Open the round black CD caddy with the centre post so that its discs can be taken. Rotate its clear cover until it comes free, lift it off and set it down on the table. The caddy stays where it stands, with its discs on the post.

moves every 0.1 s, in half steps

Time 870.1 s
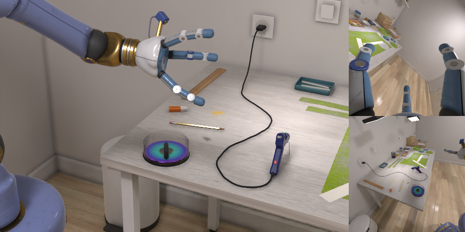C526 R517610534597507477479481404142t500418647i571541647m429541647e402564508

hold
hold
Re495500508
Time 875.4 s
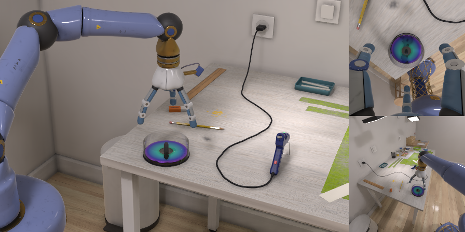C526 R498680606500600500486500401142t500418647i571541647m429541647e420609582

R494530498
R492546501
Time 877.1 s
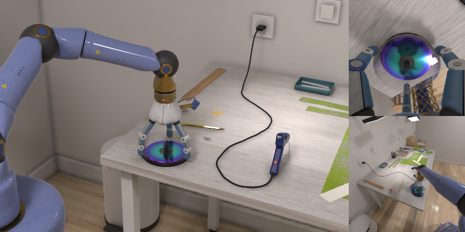C526 R495704605500600500486500401130t500426647i564537647m437536647e419619587

Rt500524503i467481503m532482503
Rt500533502i457475499m542476499
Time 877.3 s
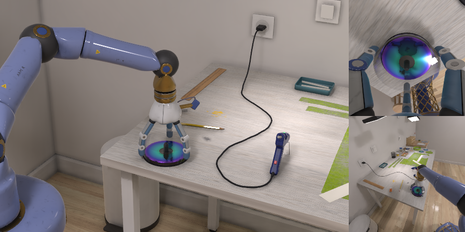C526 R495704605500600500486500401126t500429648i561536648m439536648e419619587

hold
Rm541475499
hold
R500500500
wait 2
R500508500
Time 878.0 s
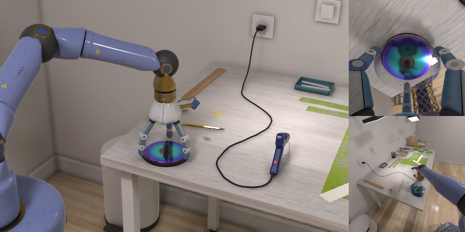C526 R495704605500600500486500401126t500429648i561536648m439536648e419619587

R500512500500498500500
R500514500500486500500
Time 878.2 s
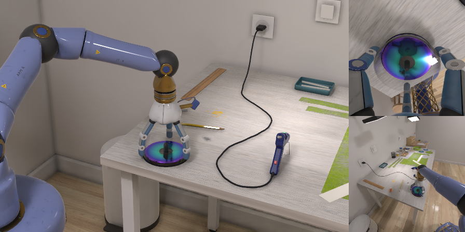C526 R495704605500600500488500401126t500429648i561537648m439536648e419619587

R500514500500470500500
R500512500500452500500i459473498m542476498
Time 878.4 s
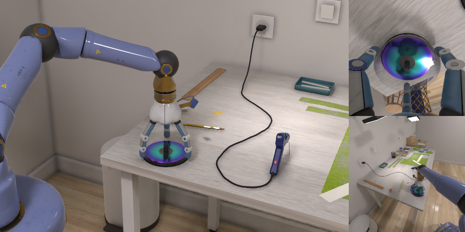C526 R495704605500600500502500400126t500429648i561537648m439536648e419618586

R500512500500436500500
R500512500500428498500
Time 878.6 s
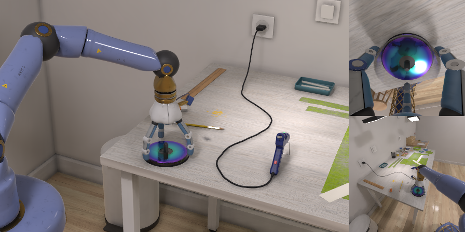C526 R495704605500600500521500402126t500429648i561536648m439536648e420617586

R500512500500426498500
R500512500498430498500
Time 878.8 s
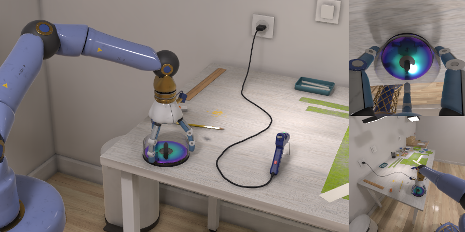C526 R495704605500600500553500415126t500429648i561536648m439536648e421616585

R500512500500436498500
R500514500500454498500
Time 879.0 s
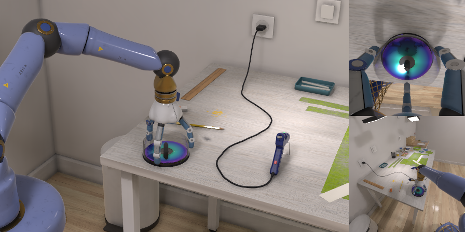C526 R495704605499600500570501428126t500429648i561536648m439536648e421614584

R500512500500470498500
R500504502500484498500
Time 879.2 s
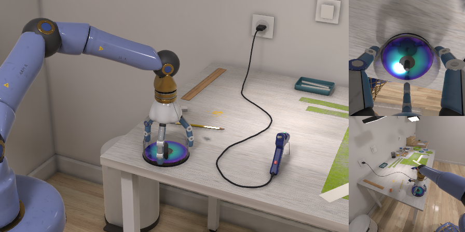C526 R495704605499600500575501434126t500429648i561536648m439536648e422614584

R500492500
R500480500e495482492
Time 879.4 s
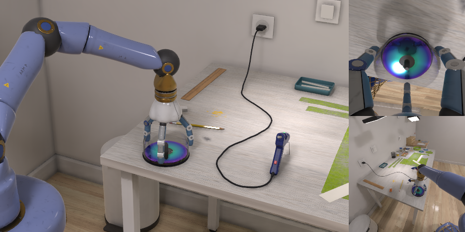C526 R495703605499600500576500435126t500429648i562536648m439536648e421613584

R500468500
R500456500
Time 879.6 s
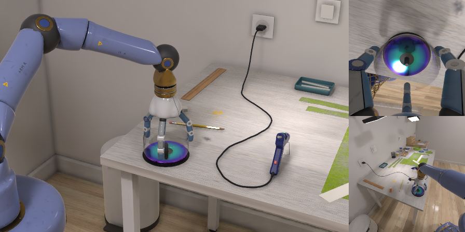C526 R495699605500600500576500435125t500429648i561535648m440536648e421611583

R500452500
R500456498
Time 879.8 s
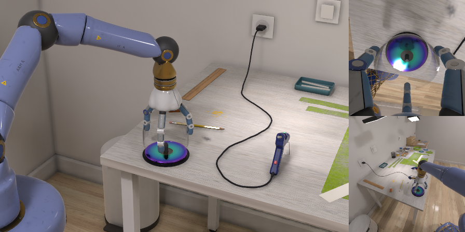C526 R495695605500600500576500435126t500429648i562535648m440536648e420609582

R500468498
R500482500m540475498
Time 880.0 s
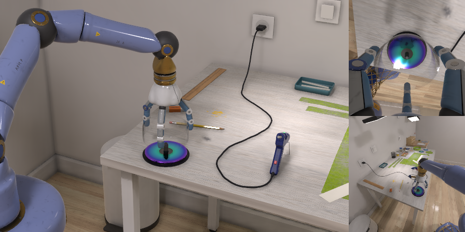C526 R495691605500600500576500435126t500429648i562535648m440536648e420607581

hold
hold
hold
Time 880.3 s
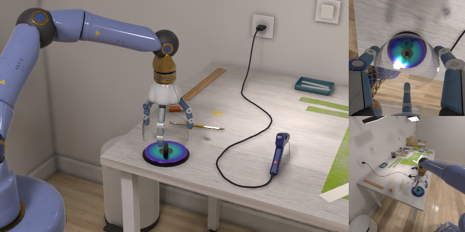C526 R495690605500600500576500435126t500429648i562535648m439536648e420607581

R497500514500498500500
R490500533500496500500
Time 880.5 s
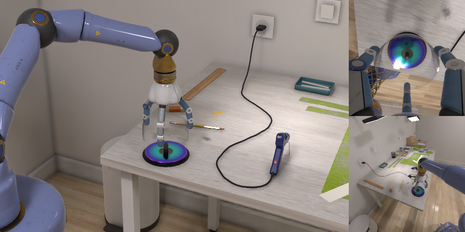C526 R495690606500600500577500436126t500429648i562535648m439536648e420607581

R483500551500492500500
R479498568500490500500
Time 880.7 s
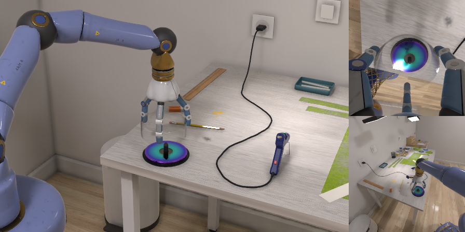C526 R493690612500600500578500438126t500429648i562535648m439536648e419609582

R475500578500488500500
R474500584500486500500i458476498m540474498
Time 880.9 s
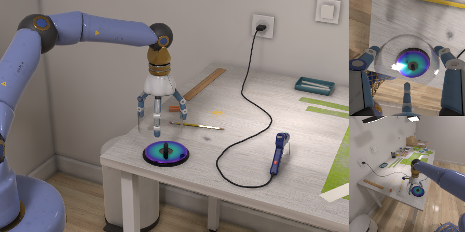C526 R491690620500600499581500442126t500429648i562535648m439536648e419612584

R474506584502488500500
R477516576502490500500
